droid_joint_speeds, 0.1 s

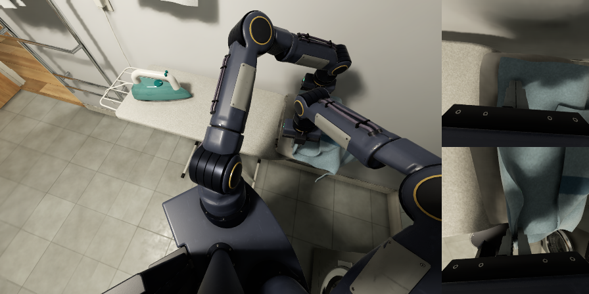R joints -41 67 25 73 -47 72 36, 389 199 989, 12 -12 -98, 70 -70 17, 8. L joints 35 49 41 77 -65 65 66, 586 363 979, 15 14 -98, 71 -71 0, 0. Torso joints 589. Camera 2 58 1585, 20 39 -90, 89 -46 0

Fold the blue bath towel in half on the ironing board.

[0.00, 0.00, 0.00, 0.00, 0.00, 0.00, 0.00, 0.95, -0.33, 0.13, -0.08, -0.22, -0.04, 0.14, 0.13, 0.85, 0.001]
